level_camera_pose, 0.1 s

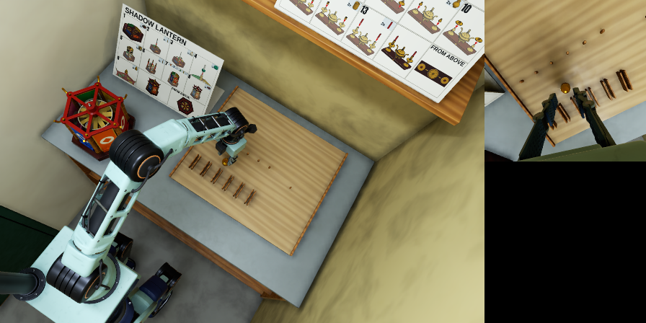R 86 1236 465, -1 100 -1, 67 0 -74, 40. Base. Camera 1321, 11 93 34, 99 -12 0
R522809366499600499567500426040 B500500500

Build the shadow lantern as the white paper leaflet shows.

R522812367
